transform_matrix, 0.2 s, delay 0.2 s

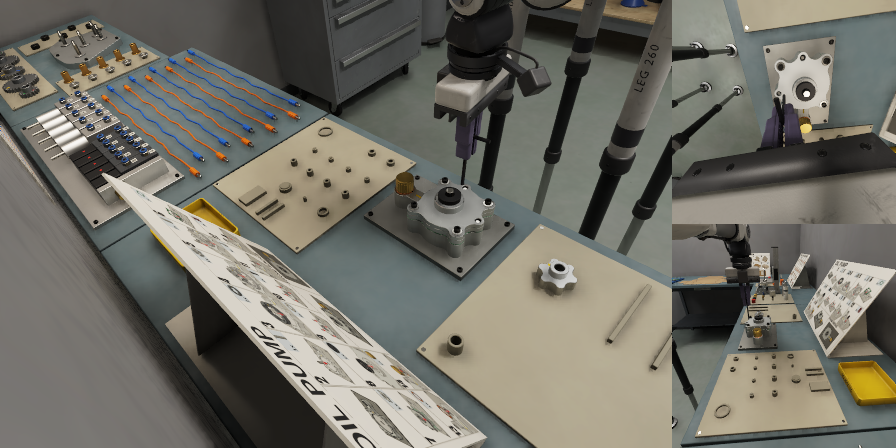R 536 146 135, 0 0 -100, 95 31 0, 4. Base. Camera 923 521 527, -28 -65 -71, -85 51 -13
matrix: -0.313 0.950 0.001 0.536 0.950 0.313 -0.001 0.146 -0.001 0.001 -1.000 0.135; gripper: 0.004
base: 0.000 0.000 0.000

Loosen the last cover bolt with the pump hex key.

matrix: -0.029 1.000 0.001 0.538 1.000 0.029 -0.001 0.137 -0.001 0.001 -1.000 0.136; gripper: 0.000
